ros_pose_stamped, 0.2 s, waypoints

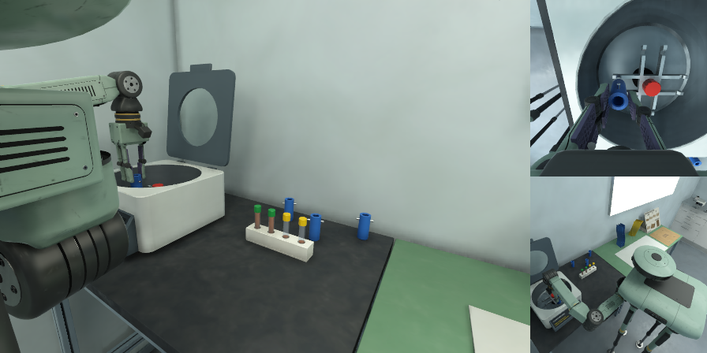R 602 306 175, 0 0 -100, 98 -18 0, 30. Base. Camera 68 -323 385, 89 36 -27, 38 -92 2
pose: {position: {x: 0.6017, y: 0.3055, z: 0.1748}, orientation: {x: 0.767, y: 0.642, z: -0.001, w: 0.000}}
gripper: {position: 0.0297}
base: {forward: 0.0000, left: 0.0000, turn_left: 0.000}

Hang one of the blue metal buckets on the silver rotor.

pose: {position: {x: 0.6023, y: 0.3057, z: 0.1585}, orientation: {x: 0.767, y: 0.642, z: 0.000, w: 0.000}}
gripper: {position: 0.0005}
base: {forward: 0.0000, left: -0.0001, turn_left: 0.000}
